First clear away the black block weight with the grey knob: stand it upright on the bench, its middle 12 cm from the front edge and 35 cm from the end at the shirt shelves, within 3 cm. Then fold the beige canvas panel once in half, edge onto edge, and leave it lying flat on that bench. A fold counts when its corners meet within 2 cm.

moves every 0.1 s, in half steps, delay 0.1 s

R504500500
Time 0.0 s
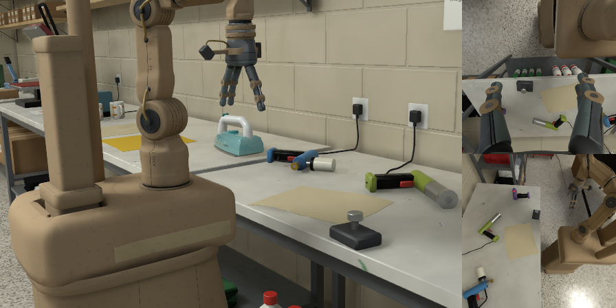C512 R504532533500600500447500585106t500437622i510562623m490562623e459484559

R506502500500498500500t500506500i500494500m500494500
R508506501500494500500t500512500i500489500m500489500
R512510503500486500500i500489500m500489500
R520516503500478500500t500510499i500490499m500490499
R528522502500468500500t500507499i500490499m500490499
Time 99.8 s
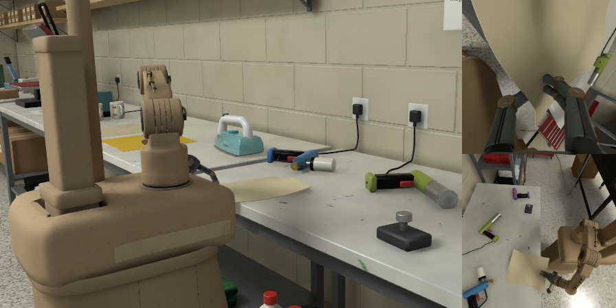C512 R481607644569572500571432520001t500495621i510511623m490512623e449524611

R506464498497500514500
R510454497497500516500m500475488
R516448497495496518500t500525482i500480489
R522446496493494519500
R530444496491488521500
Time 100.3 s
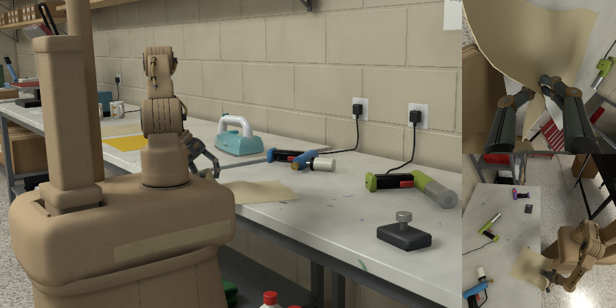C512 R483597644559580499578442523000t500496621i510508622m490508622e454513607

R536442495490482523500
R542444493488478525500
R543448491488476523500
R545452487489474519500
R545456483489472517500
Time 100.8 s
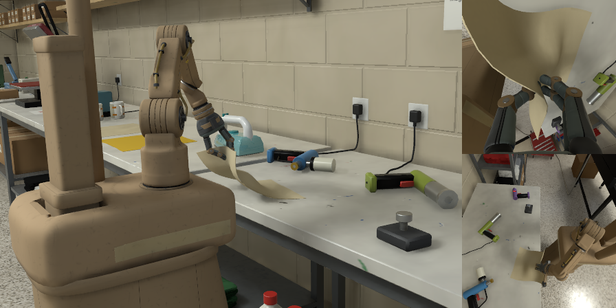C512 R493580642538592500583466544000t500496621i510508622m490507622e465501598

R547462479489468513500
R546468477491466509500
R546474475490466507500
R546478473490466505500
R544478473492464505500
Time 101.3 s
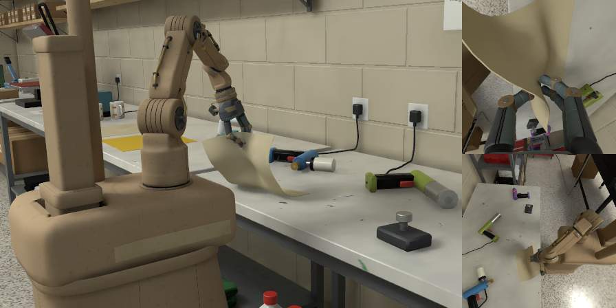C512 R505571636528596502568479570000t500496621i510508622m490507622e472495590

R544480471492464505500
R544482471494464502500
R544482471494464502500
R544482469494464502500
R546484469494466502500
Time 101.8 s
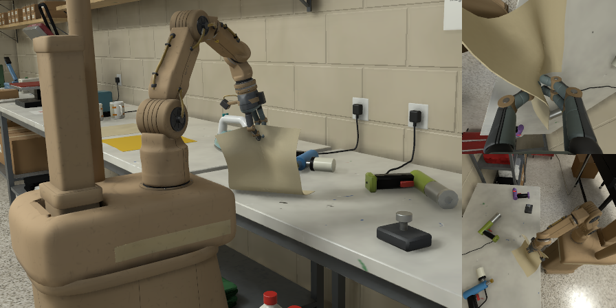C512 R517566628523597505540486590000t500496621i510508622m490507622e477493583

R546486469494466500500
R546488467494464500500
R546490465496464502500
R545494463498464502500
R545496461498464500500
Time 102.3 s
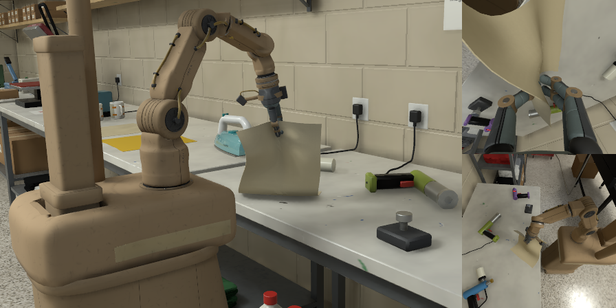C512 R529562619518598508508490599000t500496621i510508622m490507622e482493579

R545498461500464500500
R547500458500464500500
R547504456502464500500
R547506454502464500500
R547506452502464500500
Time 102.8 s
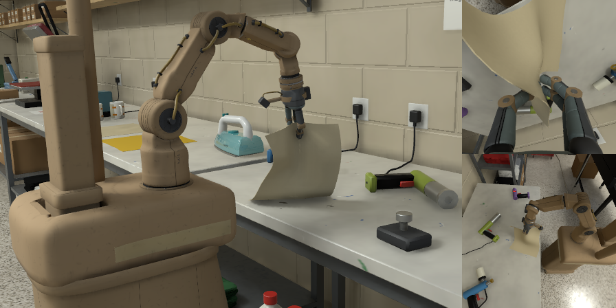C512 R541562609513598515477489597000t500496621i510508622m490507622e489494574

R549510450502466500500
R548512446502470500500
R544514447502478500500
R538514449502486498500
R537516451500494498500
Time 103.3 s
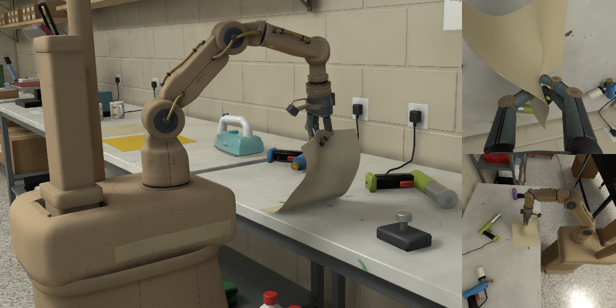C512 R554566594507598521449485585000t500496621i510508622m490507622e499500569

R533516454
R525514460
R518510471
R509504485
hold
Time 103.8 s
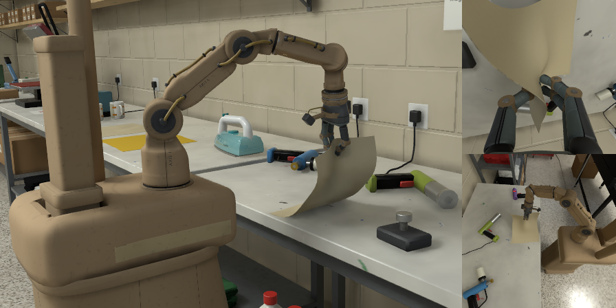C512 R561569584507598521448486584000t500496621i510508622m490507622e505505564

hold
R502500500500498500500
hold
hold
hold
R500502502496500496500
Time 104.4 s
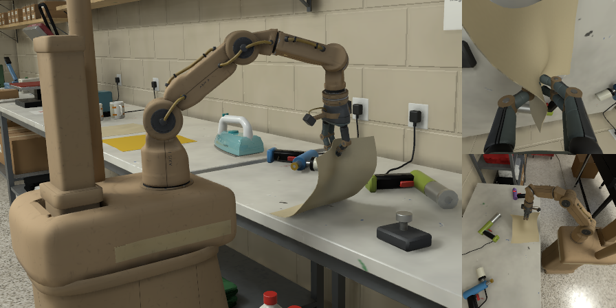C512 R561569584507598521447486584000t500496621i510508622m490507622e505506564

R500504502492500495500
R498508504485500491500
R497512508477500486500
R497514510473498482500
R497516510473498482500
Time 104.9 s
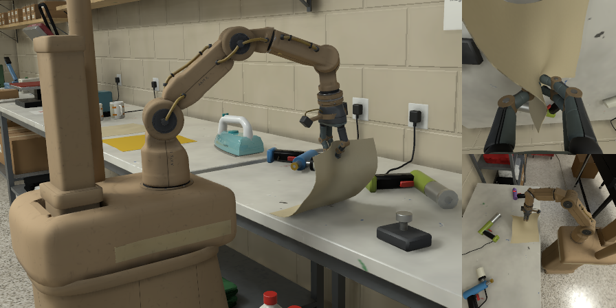C512 R560571585514599509446500584000t500496621i510508622m490507622e502503568

R497516510473498482500
R497514510473498482500
R495516510473498482500
R495518512473500482500
R493520515473500482500
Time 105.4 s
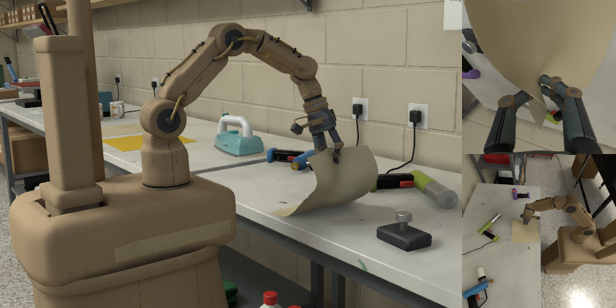C512 R560575587530594486447529580000t500496621i510507622m490507622e497501575

R491524515473498482500
R489526517473498482500
R487526521473500482500
R486530525473500482500m500479489
R484534525473500482500
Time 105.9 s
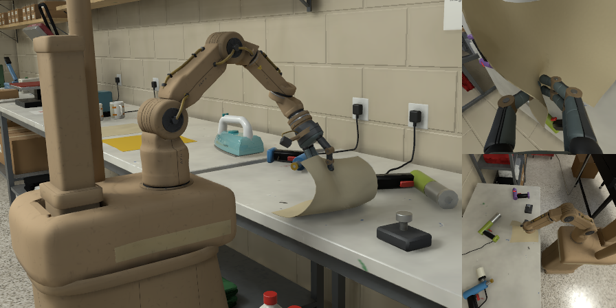C512 R557581591546581463454558567000t500496621i510507622m490507622e496507587

R484534525475500482500
R484534525479500483500
R484532523481500485500
R483530521483500489500
R485530521485498491500
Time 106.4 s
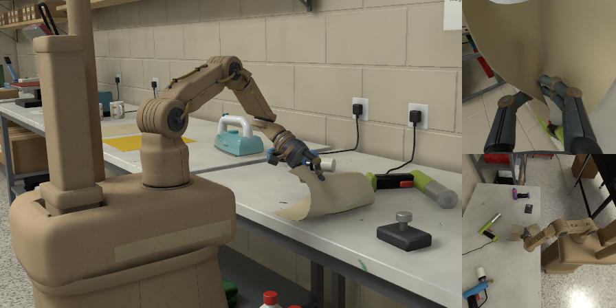C512 R552590599559558444467581549000t500495621i510507622m490507622e494522600

R487530519487498491500
R489526515491500493500
R489522511494500496500
R494512506496500498500
hold
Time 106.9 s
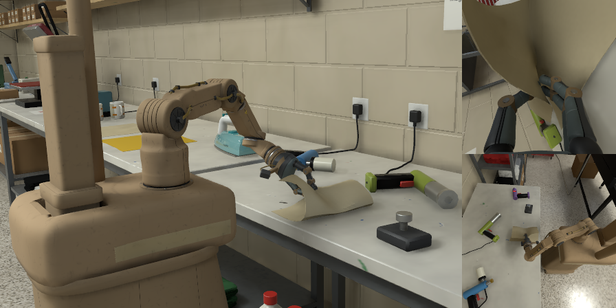C512 R548598604563547438473588539000t500495621i510507622m490506622e491535606

hold
hold
hold
hold
hold
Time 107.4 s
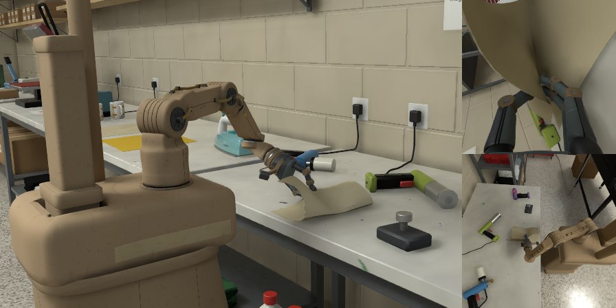C512 R548598605563546438474588539000t500495621i510507622m490506622e491536606

hold
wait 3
R502506498
R502510496
R502510496
R504510498t500525482i500481490m500480489
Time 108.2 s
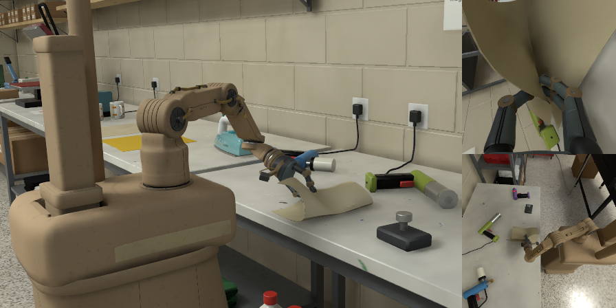C512 R548599605563546438474588539000t500495621i510507622m490506622e491537606

Rt500517489i500487494m500487494
R502502498t500500498i500500499m500500499
Rt500488501i500509501m500510501
Rt500486501i500512501m500512501
Rt500486502i500512502m500512502
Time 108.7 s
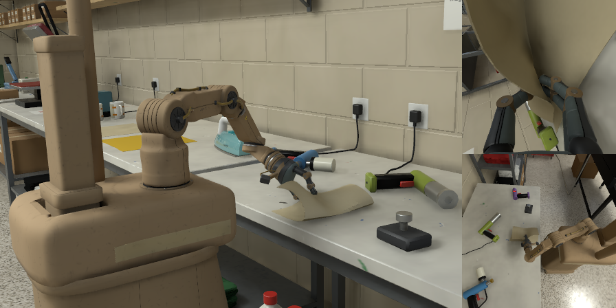C512 R548601604563546438474588539000t500493620i510508621m490508621e492538606

Rt500493501i500506501m500506501
Ri500502501
Rm500499500
Rt500501500m500499500
Ri500499500
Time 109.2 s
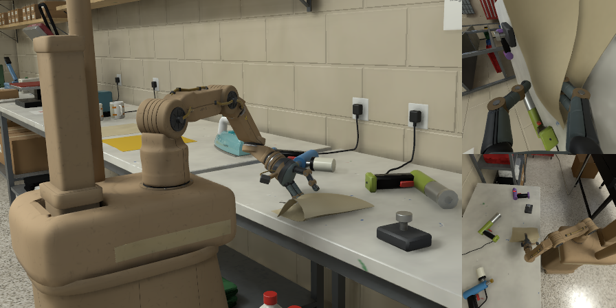C512 R548601604563546438474588539022t500481622i510518623m490517623e492538606

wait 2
R492500507
R485500517
R480500524
R478498528
R476498530
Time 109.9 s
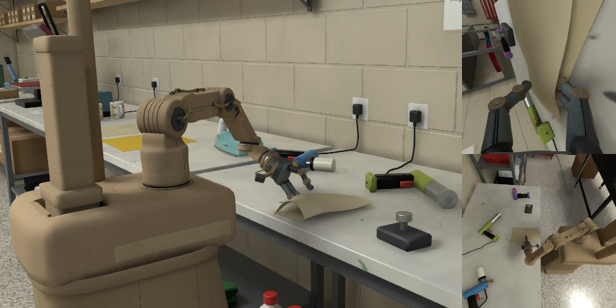C512 R545600609563546438474588539021t500482622i510518623m490517623e489540608

R478496530502500502500
R480486524508500505500
R483472519515500511500
R489460515521500515500
R490454507527500518500
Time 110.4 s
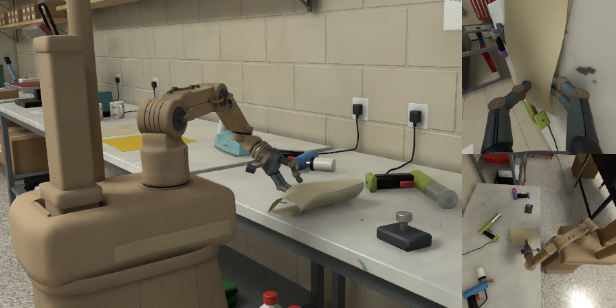C512 R539596616560555442468583546021t500482622i510518623m490517623e486537609

R492454495528502522500
R493458482528502524500t500497500i500503500m500503500
R494464472528502526500t500492500i500508500m500508500
R493468464526504526500t500486500i500513500m500514500
R495472460524504526500t500483500i500517500m500517500
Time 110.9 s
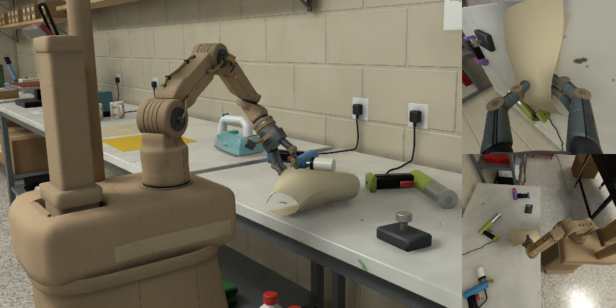C512 R536585613545580460453559566030t500477622i510522623m490521623e487512600

R497474456524504528500
R499474452524502528500
R499474452524502526500
R497476452524504526500
R497476454522504528500
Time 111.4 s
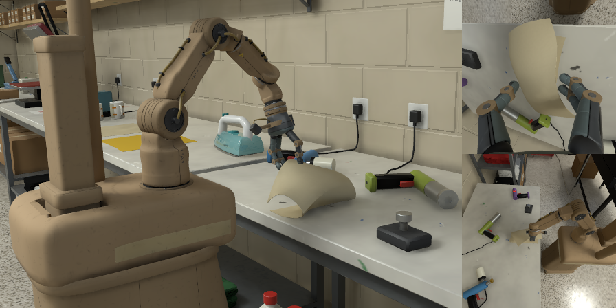C512 R534578601521596481444528578059t500463622i510536623m490536623e488498583

R497478456522502526500
R497480462520502523500
R500486472513502515500
R501492482509500509500
hold
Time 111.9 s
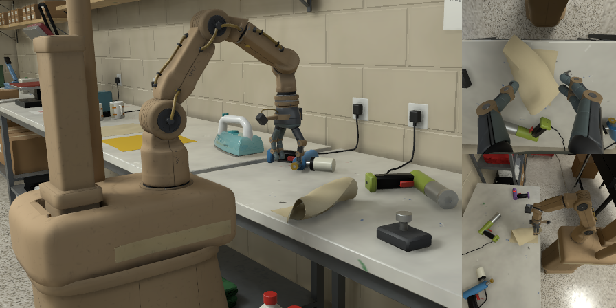C512 R533573592501600499442501582059t500462622i510537623m490536623e489494572

R502500498500500502500
hold
hold
R502500500500504500500
R502502500500510502500
